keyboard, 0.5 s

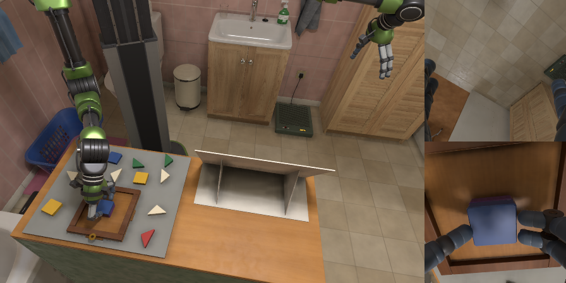R -344 855 435, 0 100 0, 17 0 99, 45, tips 0 -32 130, 12 31 131, -12 31 131. L 571 510 823, 13 99 -6, -36 10 93, 126, tips 0 75 145, 12 -74 147, -12 -74 147. Base. Camera 897, 3 75 66, 100 -3 0

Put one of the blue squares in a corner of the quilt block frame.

R> x23 thumb 0 10 -2 index 0 -8 -1 middle 0 -7 -1
